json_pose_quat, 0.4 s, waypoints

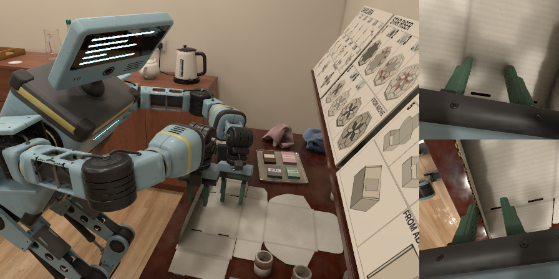R 505 -80 79, -1 -1 -100, 100 -1 -1, 34. L 591 37 17, -1 -33 -94, -100 3 0, 50. Base. Camera 698 -872 669, -18 88 -43, 97 22 4
{"right": {"position": [0.505, -0.080, 0.079], "rotation": [0.001, -0.709, -0.705, 0.005], "gripper": 0.034}, "left": {"position": [0.591, 0.037, 0.017], "rotation": [0.120, 0.686, -0.708, 0.116], "gripper": 0.050}, "base": [0.000, 0.000, 0.000]}

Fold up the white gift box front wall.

{"right": {"position": [0.528, -0.080, 0.069], "rotation": [0.001, -0.709, -0.705, 0.000]}, "left": {"position": [0.590, 0.037, 0.011], "rotation": [0.120, 0.686, -0.709, 0.112]}}
